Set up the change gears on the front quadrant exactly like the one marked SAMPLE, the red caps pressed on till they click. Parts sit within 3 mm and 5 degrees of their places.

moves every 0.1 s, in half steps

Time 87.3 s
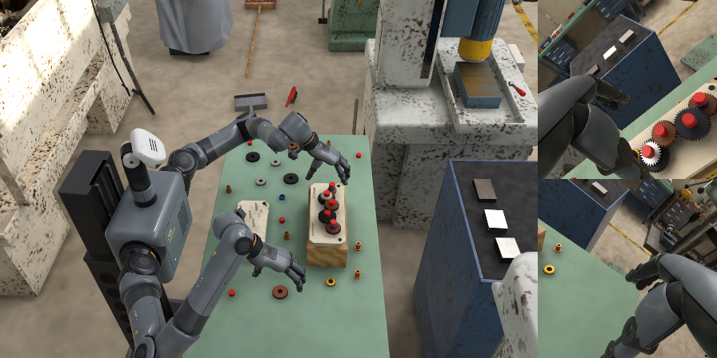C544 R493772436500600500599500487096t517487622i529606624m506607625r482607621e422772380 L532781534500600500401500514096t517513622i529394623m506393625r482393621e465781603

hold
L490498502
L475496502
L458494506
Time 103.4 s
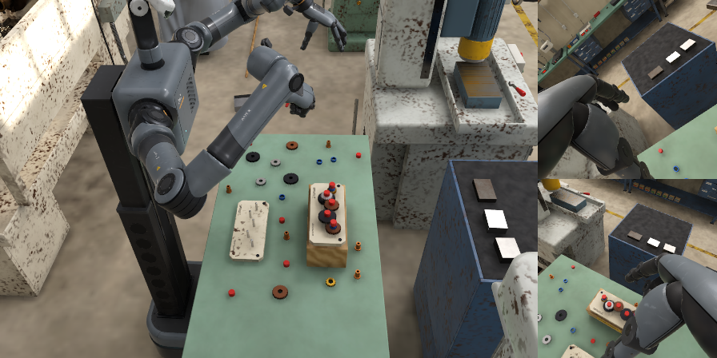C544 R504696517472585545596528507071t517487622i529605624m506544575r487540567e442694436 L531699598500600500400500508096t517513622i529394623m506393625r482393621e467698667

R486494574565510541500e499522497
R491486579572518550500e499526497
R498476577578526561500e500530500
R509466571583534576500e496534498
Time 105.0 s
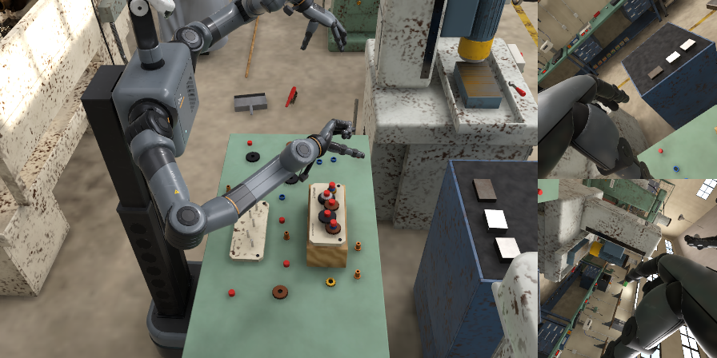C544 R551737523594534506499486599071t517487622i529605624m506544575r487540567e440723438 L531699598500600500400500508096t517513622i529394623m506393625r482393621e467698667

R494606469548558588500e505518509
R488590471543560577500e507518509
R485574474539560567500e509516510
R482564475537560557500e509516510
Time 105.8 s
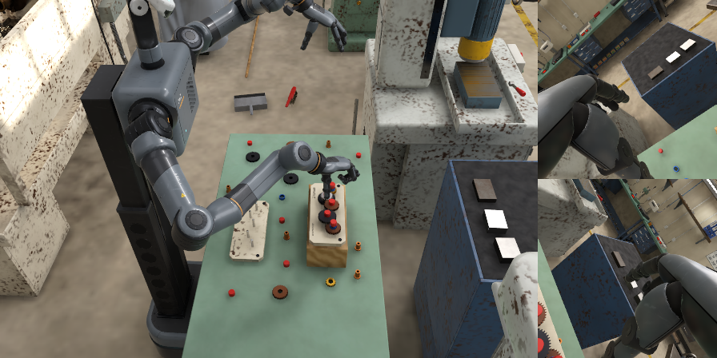C544 R541768511527596491588479543071t517487622i529605624m506544575r487540567e443729442 L531699598500600500400500508096t517513622i529394623m506393625r482393621e467698668

R477530484521550528500e508508508
R480526485516546524500e506508507
R481522488513542521500e507510509
R483518489510536517500e506508507
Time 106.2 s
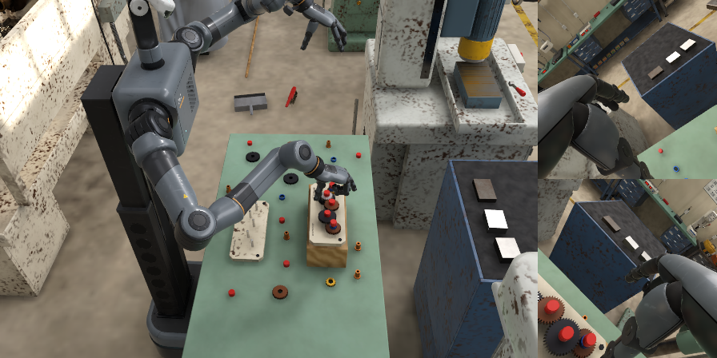C544 R536774509508600497599493509071t517487622i529605624m506544575r487540567e444732443 L531699598500600500400500508096t517513622i529394623m506393625r482393621e467698667

R484514491508530512500e503504503
R488510493505524509500
R492508494503516508500
R494504498502510505500
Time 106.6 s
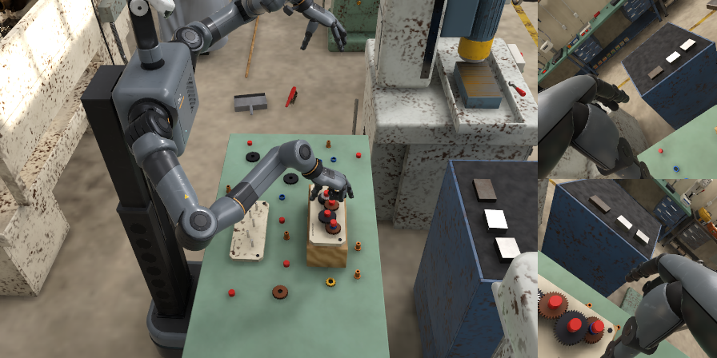C544 R534776507501600500600499493071t517487622i529605624m506544575r487540567e444733444 L531699598500600500400500508096t517513622i529394623m506393625r482393621e467698667

R496502498
hold
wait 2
Lm500501500
Lm500515500r501508501
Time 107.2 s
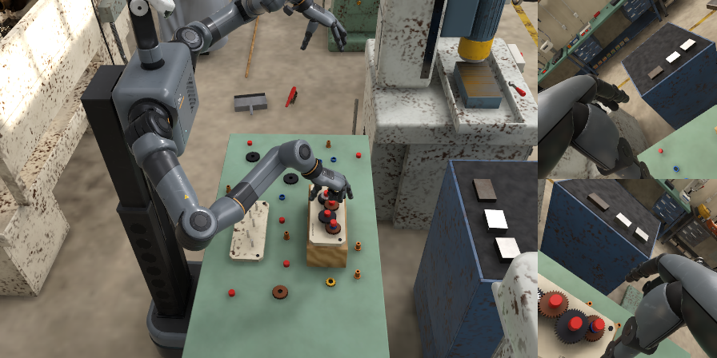C544 R533776507500600500600500492071t517487622i529605624m506544575r487540567e444733444 L531699598500600500400500508096t517513622i529394623m506393625r482393621e467698667

Lm500547486r503537497
Li500501500m500555466r505562472
Lm500544454r504556453
Lm500519464r502529451
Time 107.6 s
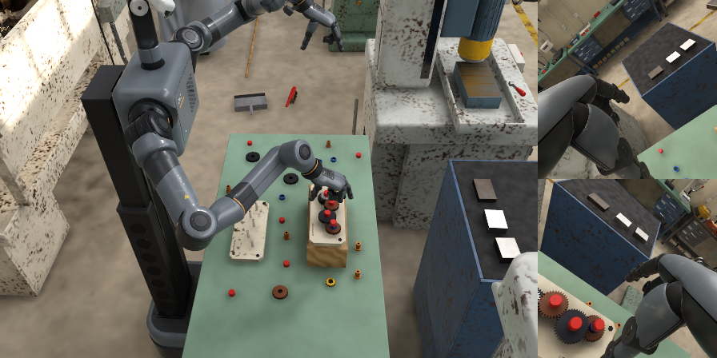C544 R534776507500600500600500492071t517487622i529605624m506544575r487540567e444733444 L531699598500600500400500508076t517513622i529395624m506445602r486444608e467698667

Lm500506482
Lr500500490
Lm500501498r500500496
R492508503t500505502i499490502 L499510502t500495502i499510502r500500498
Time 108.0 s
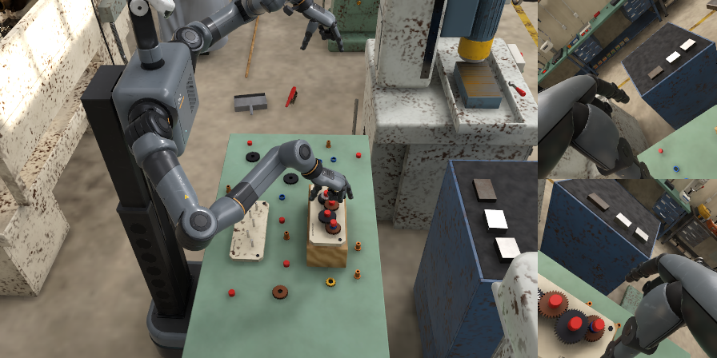C544 R534776507500600500600500492071t517487622i529605624m506544575r487540567e444733444 L531699598500600500400500508071t517513622i529395624m506456576r487460568e467698667

R479520508t500511502i499484500 L499526506500502500500t500489502i498516500
R463538517t500511501i499485498 L500552511i499515498
R445558522t500511500i499488492 L500578515500504500500t500489500i499512492
R432572528t500509496i499489486 L500596520500506500500t500490496i499511486
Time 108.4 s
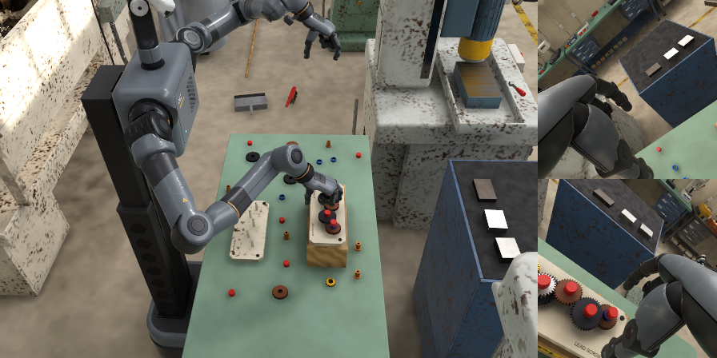C544 R526784510500600500600500492050t517499624i527587622m506544575r487540567e440737444 L531710600500600500400500510050t517501624i527413622m506457575r487460567e462702671

R425574529t500512489i499489487e462530501 L500602520500506500500t500490491i499511487
R424574531t500513485i499490492e462530503 L498604519500506500500t500488485i499510492
R424576531t500511487i499490497e461536510 L498606519500506500500t500489487
R429582529t500510493i500495499e461538514 L499604517500506500500t500490492i500504500
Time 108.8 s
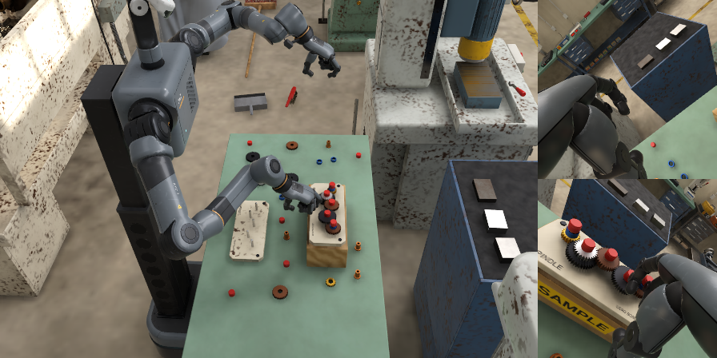C544 R510800516500600500600500492027t517515610i526573609m506544575r487540567e431744445 L531732604500600501401500515028t517486611i526426609m506457575r487460567e452709677

R436588523t500510498i500495500e463538515 L501604518t500496499i500502499
R451588518t500502499i500496499e469534517 L502604520500504500500t501492498i499511496m500500498r500500498
R469582513t500506498i499490496m500500497r500501498e479530519 L504604521501506498500t500496499i500502500m500499500r500500501
R484566506t500501500i500499500m500499500r500501500e487522516 L502604520499506497500t500494498i499505499m500500499r500500499
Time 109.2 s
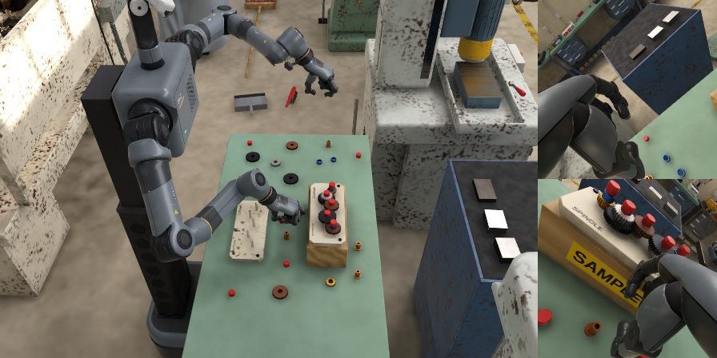C544 R499818521500600500600500492017t517522607i526566607m506544574r487540566e425751448 L532755609500600501402500519016t518478607i526434607m506456574r487460566e445715679

R492548503t500502501r500500501e493516512 L502606520498506499500t501487496i500509497m500500497r500500498
R497526501t500501500i500501501m500500501r500500501 L503606519500506500500t500501500i500497501m500500501r500500501
R500512500t500501500i500502501 L503606519500506500500r500500501
L501604518500504500500t499507502
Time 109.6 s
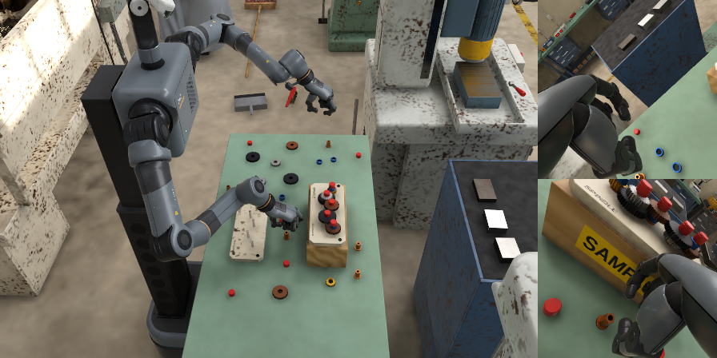C544 R498825521500600500600500492014t517525607i526566608m506544575r487541566e424754450 L532778613500600500403500523014t518475607i526433608m506456574r487460566e441723679

L500602520501504498500
L500604520501506498500
L501606518500506500500
L500606515500504500500
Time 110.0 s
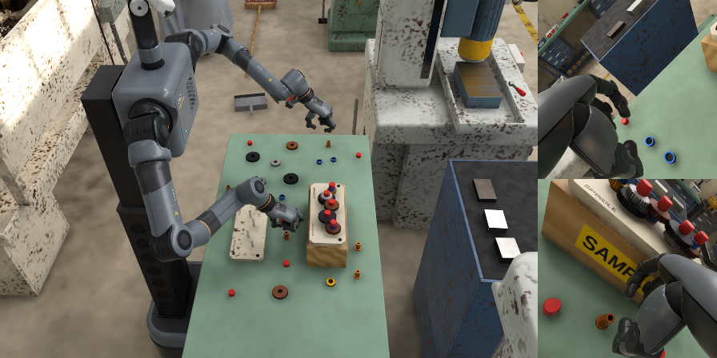C544 R498825521500600500600500492014t517525607i526568609m506544574r487541566e424754450 L532800617500600501404500527018t517477607i526430609m506456575r487460566e438733676

L502602512499504497500e496544479
L501594507
L500580504
L498564504500500500500
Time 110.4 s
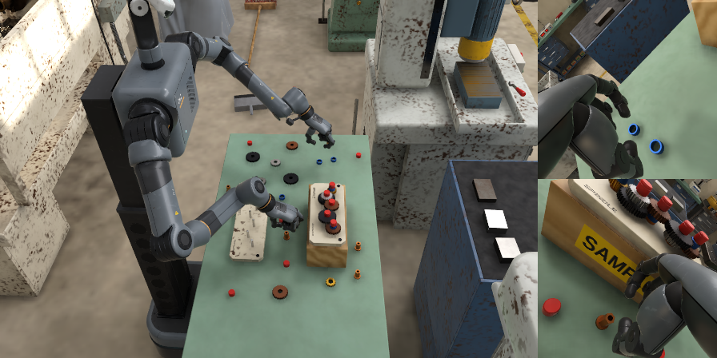C544 R498825521500600500600500492014t517525607i526568609m506544574r487541566e424754450 L533821619500600500404500529018t517477607i526430609m506456575r487460566e437743671

L499544502
L500524500
hold
L500500500
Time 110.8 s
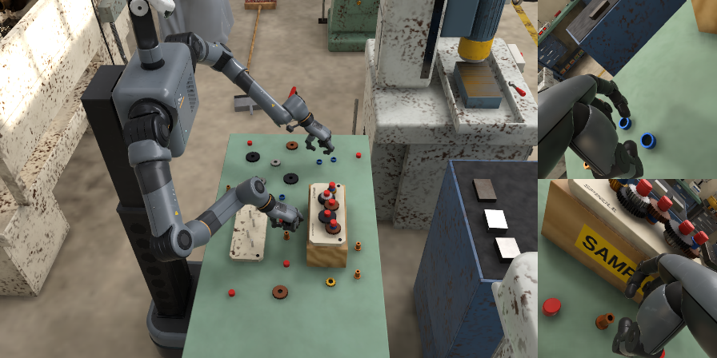C544 R498825521500600500600500492014t517525607i526568609m506544574r487541566e424754450 L533827619500600500404500529018t517477607i526430609m506456575r487460566e437746668

hold
hold
R500502500500496500500
R500508500500488500500
R500514500500478500500
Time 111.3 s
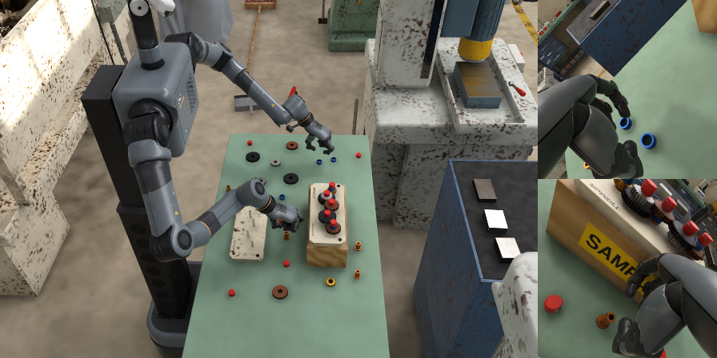C544 R498827521500600500600500498014t517525607i526568609m506544574r487541566e424753450 L533827619500600500404500529018t517477607i526430609m506456575r487460566e437746668

R502518501500472500500
R502520501500468500500
R503522499500468500500
R502528501502474501500
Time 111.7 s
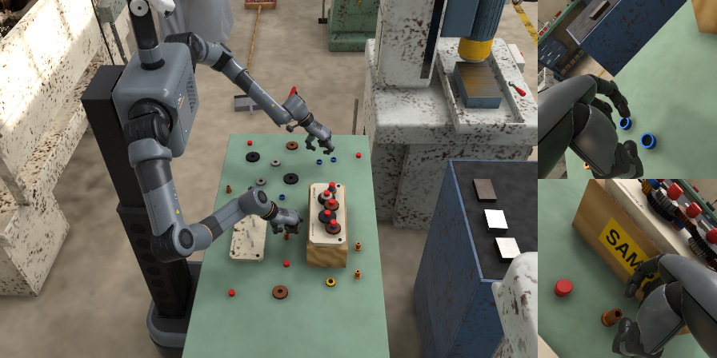C544 R499831521500600500598500521014t517525607i526568609m506544574r487541566e426750448 L533827619500600500404500529018t517477607i526430609m506456575r487460566e437746668

R503532499502484501500
R500532500500492500500
R500526500e503508508 L500500500
R497516501e503504503
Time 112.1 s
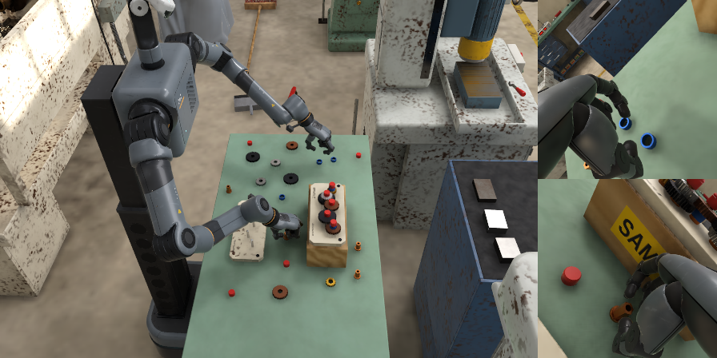C544 R499838521500600500596500527014t517525607i526568609m506544574r487541566e427751449 L533827619500600500404500529018t517477607i526430609m506456575r487460566e437746668

hold
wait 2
R500498500t500505500i500495500
hold
Ri500495500
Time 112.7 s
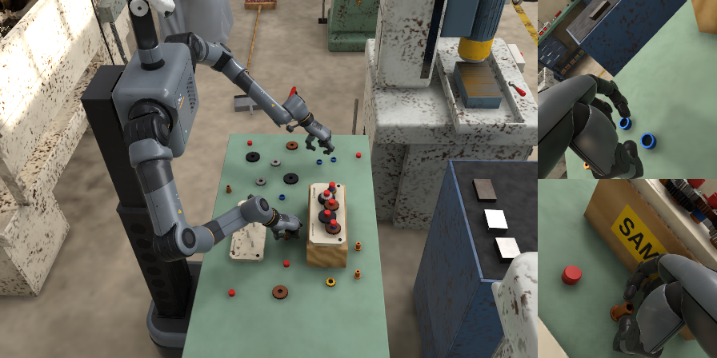C544 R499838521500600500596500526010t517528607i526564609m506544574r487541566e427751449 L533827619500600500404500529018t517477607i526430609m506456575r487460566e437746668

Ri500495500
Rt500501500i500495500
Rt500501500i500495500
Rt500502500i500495500
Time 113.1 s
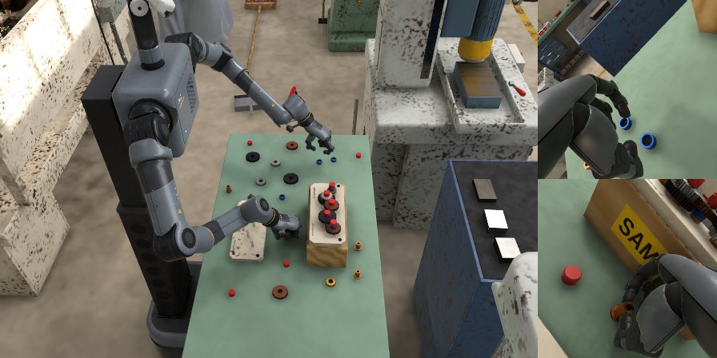C544 R499838521500600500596500526005t518530608i525559609m506544574r487541566e427751449 L533827619500600500404500529018t517477607i526430609m506456575r487460566e437746668

Rt500503500i500499500
R500498500t500501499i500498498
R500492500t501505497i500495496m500500498r500500498
R500480500t501509495i499490494m500500497r500500497
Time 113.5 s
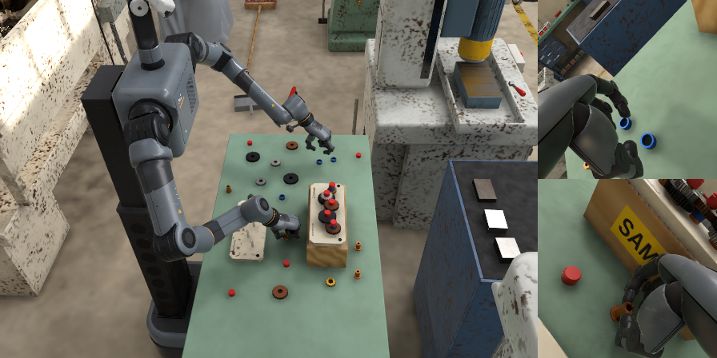C544 R499837521500600500596500526003t517531607i525557608m506544574r487541566e427751448 L533827619500600500404500529018t517477607i526430609m506456575r487460566e437746668

R499466502501502498500
R491446505501508498500t501510497i499490495m500500497r500500497
R479430508501512498500m500500497r500500497
R454434517500514496500m500500497e473490486
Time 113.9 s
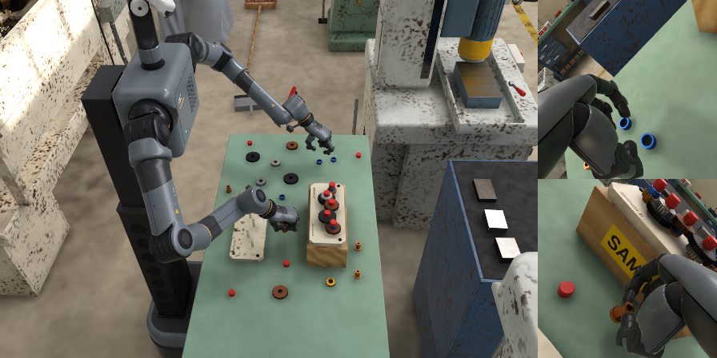C544 R497826522501600501598499522002t517532607i525557609m506544570r487541562e425748445 L533827619500600500404500529018t517477607i526430609m506456575r487460566e437746668

R431450525500516496500t502510496i499489494m500500497r500500497e461504494
R415474531500518496500e452520506
R412492534500516496500m500500497r500501497e448528515
R419502531500514496500e451528518
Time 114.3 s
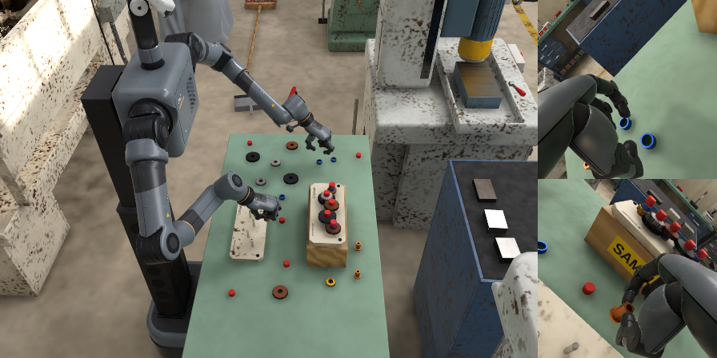C544 R480819528505600500599495509002t517532607i525557609m506544567r487541559e415751446 L533827619500600500404500529018t517477607i526430609m506456575r487460566e437746668

R435508525502512496500m500500497r500501498e460524518
R456512516501508498500
R475514509500504500500
R488508503500502500500
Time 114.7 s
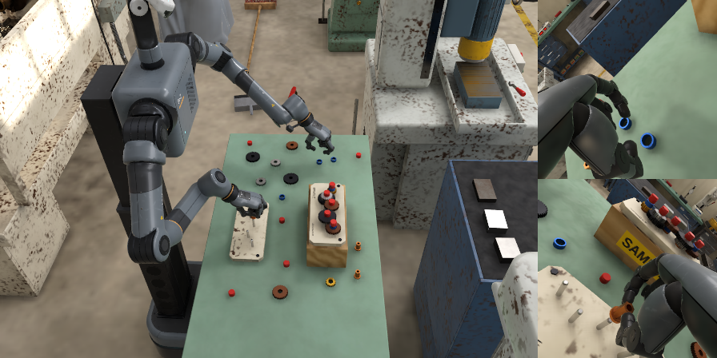C544 R470821532507600500600493503002t517532607i525557609m506544564r487542557e409755449 L533827619500600500404500529018t517477607i526430609m506456575r487460566e437746668

hold
R500500500
hold
R500502500
R502510501497500501500
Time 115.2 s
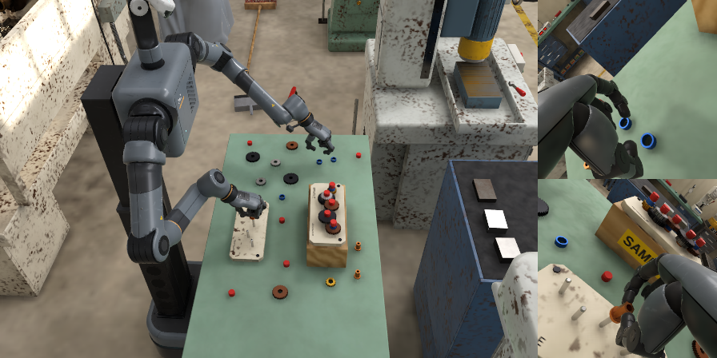C544 R470822532507600500600493503002t517532607i525557609m506544564r487542557e408755449 L533827619500600500404500529018t517477607i526430609m506456575r487460566e437746668

R503518499496500500500
R503520499
R500518500
R500512500
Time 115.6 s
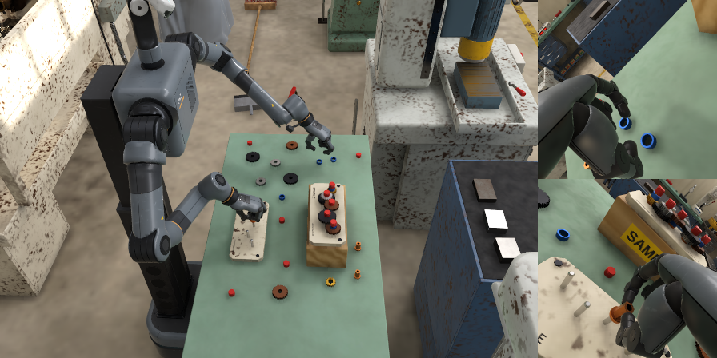C544 R470826532507600498600493503002t517532607i525557609m506544564r487542557e408757451 L533827619500600500404500529018t517477607i526430609m506456575r487460566e437746668

hold
hold
hold
R500516500 L502518501
R500532500 L502538501
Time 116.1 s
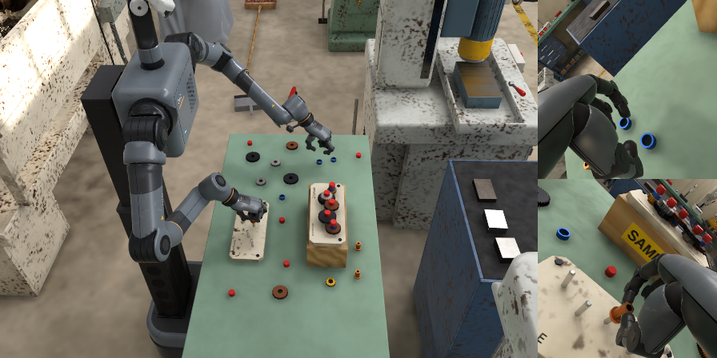C544 R470827532507600498600493503002t517532607i525557609m506544564r487542557e408757451 L533828619500600500404500529018t517477607i526430609m506456575r487460566e437747668

R500538500 L502554501
R500534500e507508509 L502558501
R500520500 L500550500
L500536500
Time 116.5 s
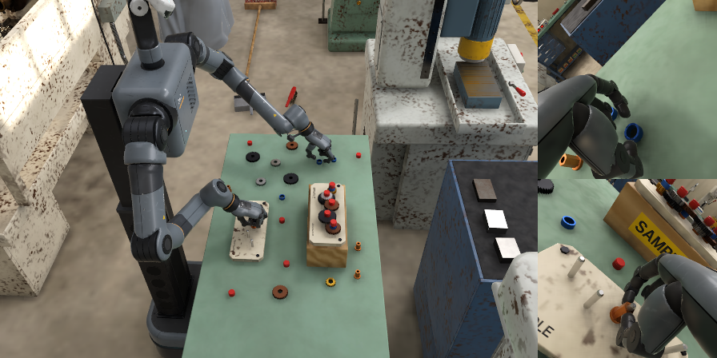C544 R470834532507600499600493503002t516532607i525556609m506544564r487542557e409759453 L533840619500600500404500529018t517477607i526430609m506456575r487460566e438752663

L500518500
hold
hold
R500502500t502508497i499492495m500501499r500501499 L499502502t500497500i500503500
Rt501503499i500497498m500501500r500501500 Lt500495500i499505500
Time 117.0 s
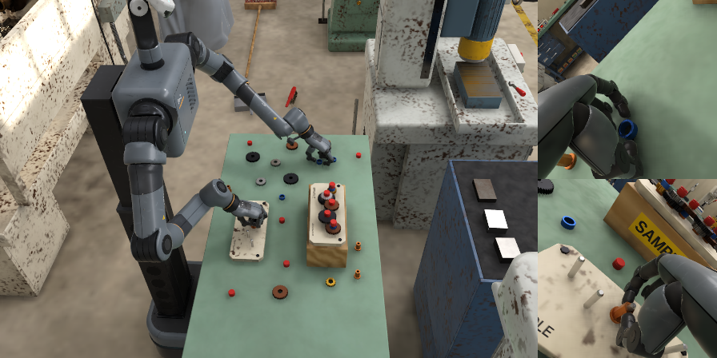C544 R470834532507600499600493503002t516532607i525556609m506544564r487542557e409759453 L533842619501600500404501529018t517477607i526430609m506456575r487460566e438754661

R500500500t500499500i500501500m500499500r500499500
R500498500t500498500m500499501r500499501 Li499505500
R500496500t500498500i500502500 Li500505500
R500492500t500497500i500503500 L500502500t500499500i500505500
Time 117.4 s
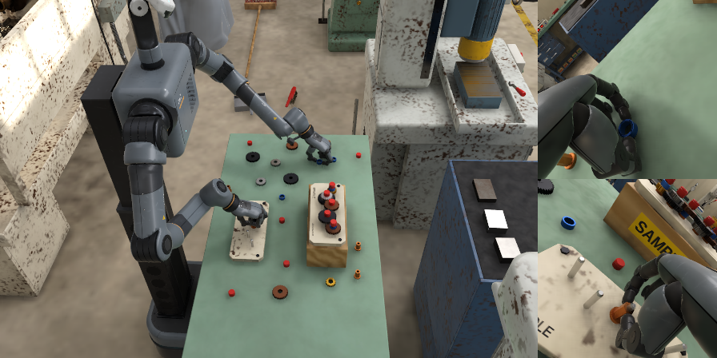C544 R470834532507600499600493503005t516530607i525558609m506544564r487542557e409759453 L533842619501600500404501529010t517473607i525436609m506456575r487460566e438754661

R501476498t500495500i501508500m500500501r500500501 Lt500501500i500501500
R502458494t501494501i501509500m500500505r500499505 Lt501498499i500502498m500500498r500500498
R509440480499498502500t501497500m500499507r500499505 L499498502t501495498i500505497m500500497r500500497
R517432459499496502500m500499507r500499506e509450454 L500492500t501494498
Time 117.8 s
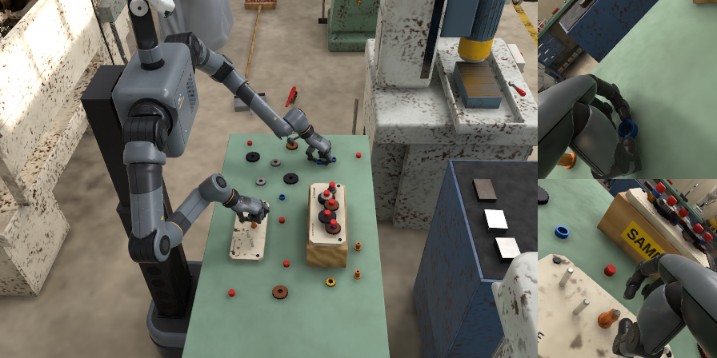C544 R471825530506600498600494503015t517524608i526567609m506543569r487541561e409755449 L533842619500600500404500529009t518472607i525437608m506456574r487460565e438754662

R531448433499494502500t500501500m500500506r500500505 L500476500t500493498i499507498m500500497r500500497
R537474412499494502500 L499460497m500500497r500500497
R540492402501494503500m500501502r500500502 L492438488t501493498m500500497
R540498400502494501500 L482422475i499507497m500500497r500500497
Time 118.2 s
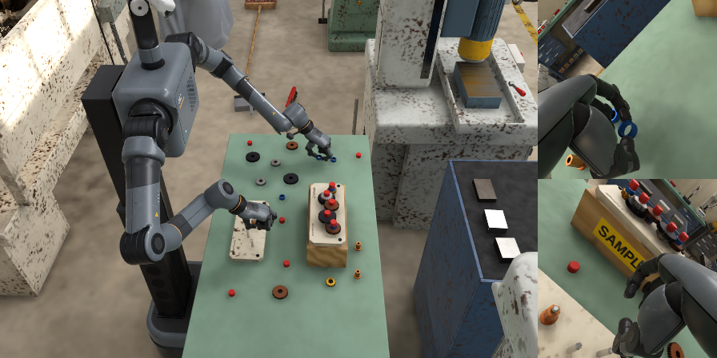C544 R478818513505600499600495508014t517525608i526568609m506543574r487541566e410739438 L532834618501600500404500529008t516471607i525438609m506456570r487460561e437750665

R540498400500494500500e505418463 L464430452m500500497
R542498401499494502500 L447452430e480500507
R550500402499494502500 L438472415m500500497r500499498
R560500410502494501500 L434488409
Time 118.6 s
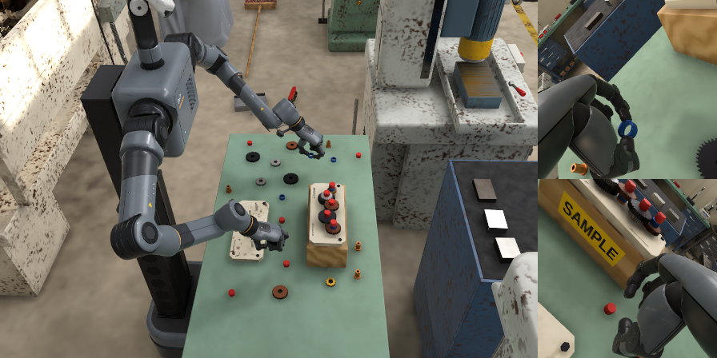C544 R488818491504600499599496512014t517525608i526568609m506544575r487540566e411724431 L522822605501600500404501529008t516471607i525438609m506456567r487460559e432750667

R574500423502494501500 L432494408
R587498437499494502500 L432494410m500499498r500499499
R595498460499494502500 L433494413e482536466
R602500480500494500500 L433496413e485536463
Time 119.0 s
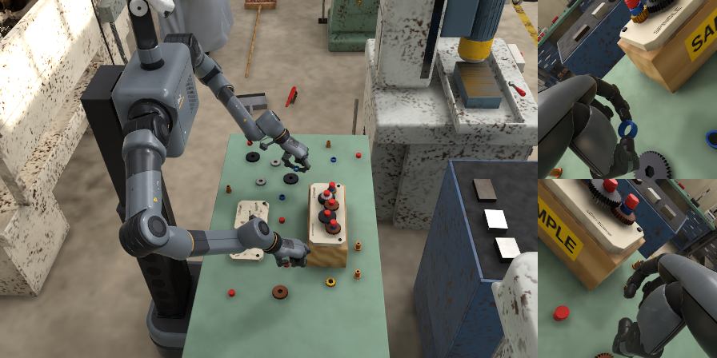C544 R505818478503600500599497517014t517525608i526568609m506544575r487540566e419721431 L507821585501600500404501529008t516471607i525438609m506455564r487458557e426758660

R606500495500494500500 L435496412e484538456
R609498505499492502500 L433496411e484538452
R611498506499492502500 L433494413
R608498507499494502500e590500538 L433494413
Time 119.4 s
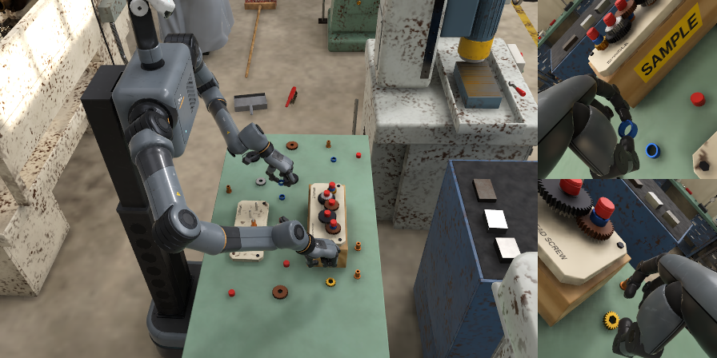C544 R529818478501600500597499523014t517525608i526568609m506544575r487540566e437723437 L493820566501600500404501529008t516471607i525438609m506455564r487458557e423766650

R607500509500496500500e593494546 L433494411
R605504508500494500500e594492555 L435494412
R587518504e582500559 L435496414
R566528504500496500500e565506558 L436500416
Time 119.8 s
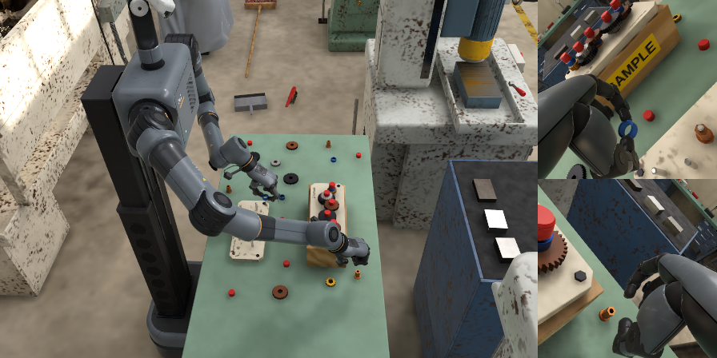C544 R551820479500600500596499527014t517525608i526568609m506544575r487540566e457722448 L479818547501600500404501529008t516471607i525438609m506455564r487458557e419773637

R536530502e540514543 L444514426
R514526502e520516526 L455528442
Re505514509 L473532467
R500506500500500500500 L487528486
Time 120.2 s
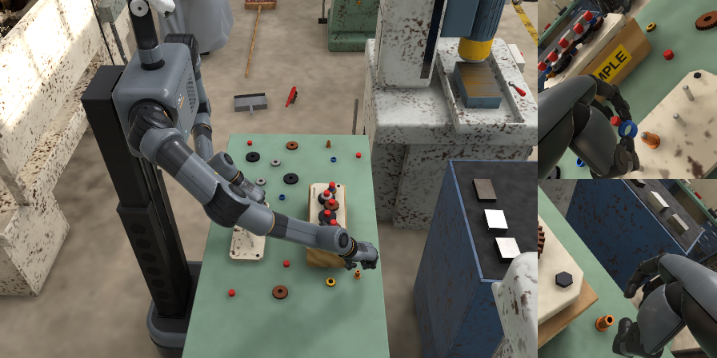C544 R556825480500600501596499528014t517525608i526568609m506544575r487540566e463724455 L470823535501600501404500529008t516471607i525438609m506455564r487458557e417776627

L497516497
L500506500
hold
hold
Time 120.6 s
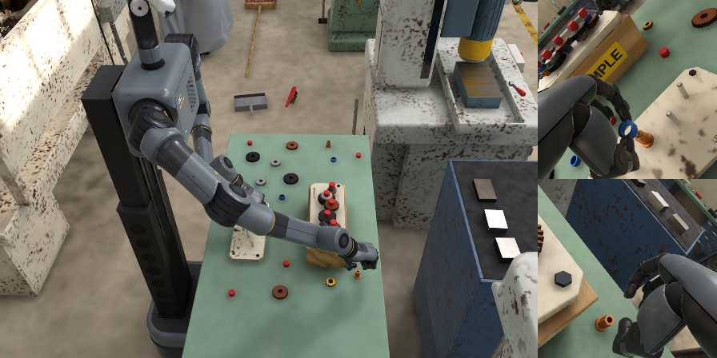C544 R556825480500600501596500528014t517525608i526568609m506544575r487540566e463724455 L469825534500600500404500529008t516471607i525438609m506455564r487458557e417776627

hold
hold
L502514501495500502500
L504526502492500503500
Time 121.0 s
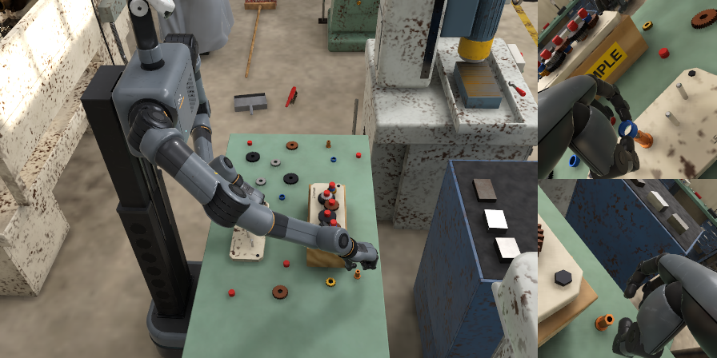C544 R556825480500600501596500528014t517525608i526568609m506544575r487540566e463724455 L469826534500600499404500529008t516471607i525438609m506455564r487458557e417776627

L502532501495500502500
L500530500
L500518500t503494498i499508496r500499499
L500506500
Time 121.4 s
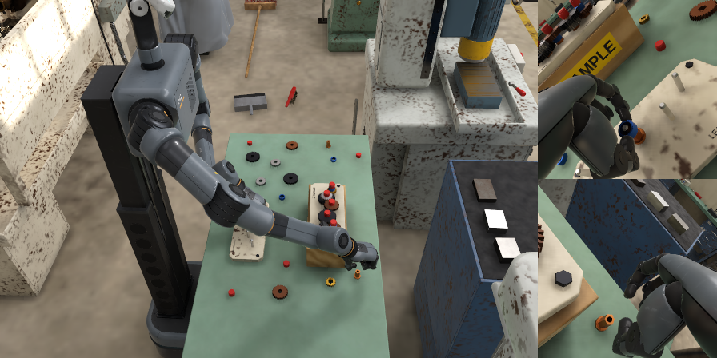C544 R556825480500600501596500528014t517525608i526568609m506544575r487540566e463724455 L470832534499600497404500529008t516471607i525438609m506455564r487458557e417776628

hold
L500500500
hold
R499502502500498500500 L500502500
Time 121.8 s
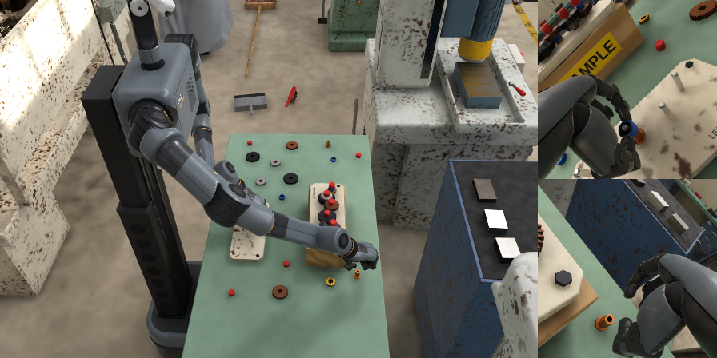C544 R556825480500600501596500528014t517525608i526568609m506544575r487540566e463724455 L470832534499600496404500529008t517471607i525438609m506455564r486457556e417776628

R497512503499492502500 L500510500
R497524503500486500500 L500518500
R498534504500482500500 L499520502
R500540500500482500500 L500516500
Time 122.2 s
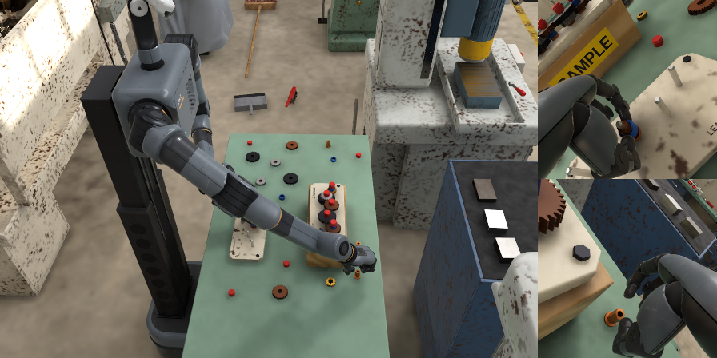C544 R555832480500600501592500538014t517525608i526568609m506544575r487540566e469722461 L470836534499600497404500529008t517471607i525438609m506455564r486457556e417776627

R506532496498486499500 L500512500
R503532497498492499500
R499530497
R496518498
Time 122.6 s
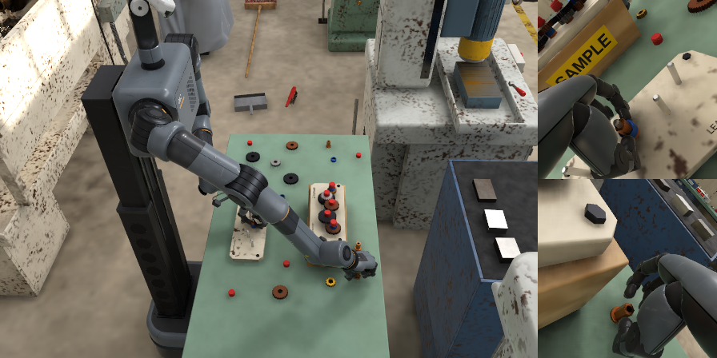C544 R556838480500600500590500543014t517525608i526568609m506544575r487540566e474725471 L470837534499600496404500529008t517471607i525438609m506455564r486457556e417776627

hold
hold
Lt502495498i500506497
L500498500t501498499i500502499
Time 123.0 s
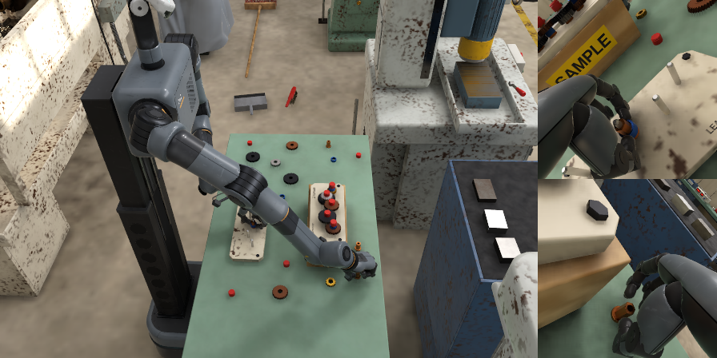C544 R556838480500600500590500543014t517525608i526568609m506544575r487540566e474725472 L470837534499600496404500529008t517471607i525438609m506455564r486457556e417776627

L500496500t500501500i500499500
L500496500i500499500
L500496500t500502500i500499500e507498503
L500490500t500503500i500498499
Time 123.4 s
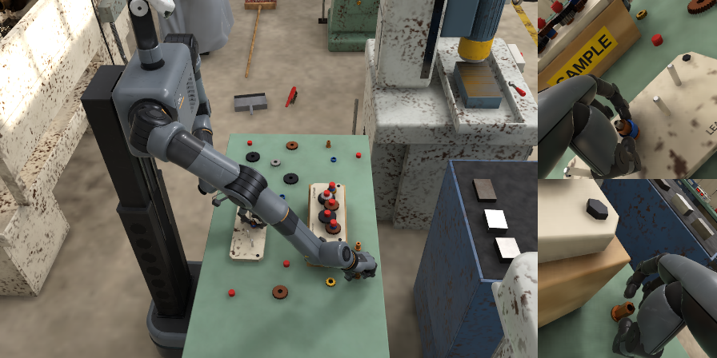C544 R556838480500600500590500543014t517525608i526568609m506544575r487540566e474725472 L470836534499600497404500529011t517473607i526436609m506455564r486457556e417776627

L500474500t500506500i500494500m500500501r500500501
L502458501t500506500i501494500m500501505r500501505
L507436509500498500500t500503500m500500506r500503507
L513424521500496500500m500500506r500502507
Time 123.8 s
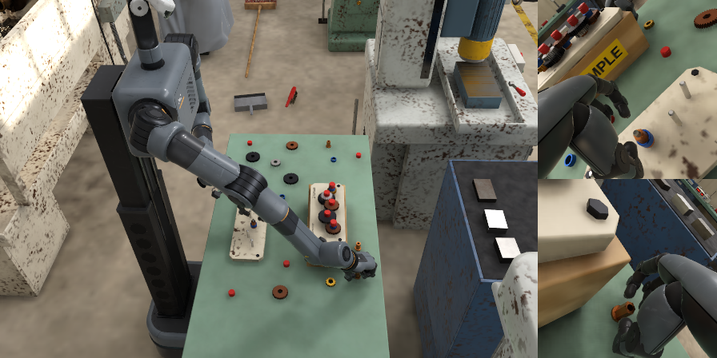C544 R556838480500600500590500543014t517525608i526568609m506544575r487540566e474725472 L471825535499600496404500528020t517479607i526430609m506455569r487459562e417775629

L530436547502494501500t500499500m500500506r500501505e504492532
L550460578502492501500r500500503e509484550
L561480591502490501500m500501504r500500502e507480560
L564494595501490498500e507478560
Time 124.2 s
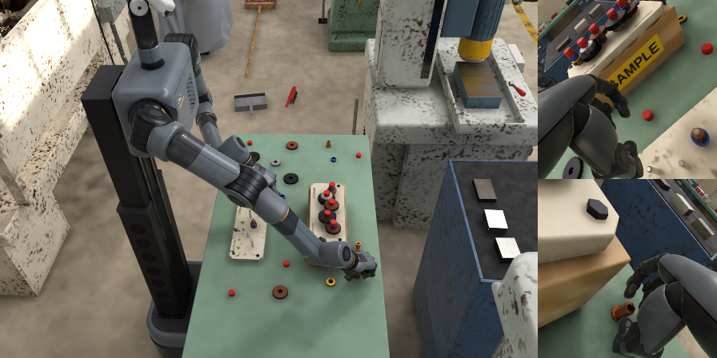C544 R556838480500600500590500543014t517525608i526568609m506544575r487540566e474725472 L481817552499600497402500522019t517478607i526430609m506456574r487460566e418772638

L564500595501492498500r500500501e508474558
L562498594502492501500e507472555
L562498594502492501500e509470551
L562502594503492499500e508470549
